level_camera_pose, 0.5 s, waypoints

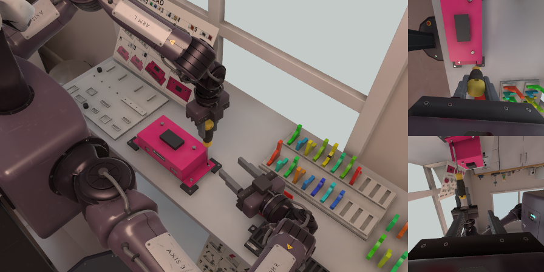R 69 801 553, -62 6 78, -78 -4 -62, 50. L 8 847 715, 0 100 -1, 77 0 63, 31. Base. Camera 1038, 0 77 63, 100 0 0
R517700388438506578422496438050 L502712429500600499577500563031 B500500500

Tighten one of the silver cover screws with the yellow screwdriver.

L502713429500600500575500566000
